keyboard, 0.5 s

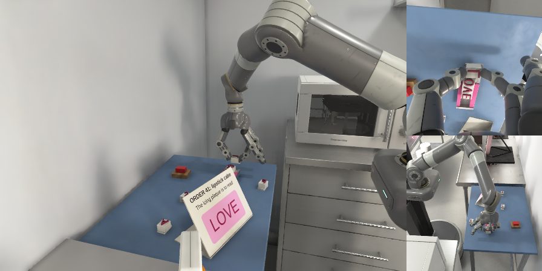R 117 385 965, 3 100 -1, 96 -3 -28, 24, tips 0 -26 175, 30 95 176, 0 21 177, -30 105 172. Base. Camera 454, -1 30 95, 100 2 0

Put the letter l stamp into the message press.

> a3 f13 e6 x15
